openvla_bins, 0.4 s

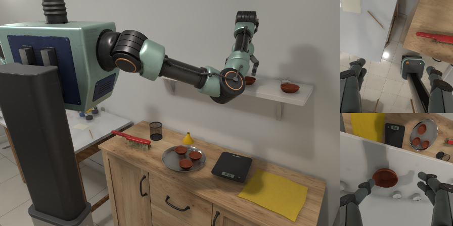R 316 -185 1107, 11 72 68, -95 -12 28, 93, tips 0 -56 145, 12 54 147, -12 54 147. L -497 -45 1441, 2 91 42, 94 13 -33, 126, tips 0 75 145, 12 -74 147, -12 -74 147. Base. Camera 834, -2 -90 -43

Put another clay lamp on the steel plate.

154 128 141 130 125 126 188 128 128 128 128 128 128 128 128 128 128 128 128 128 128 128 255 128 128 128 128 128 128 128 128 128 128 128 128
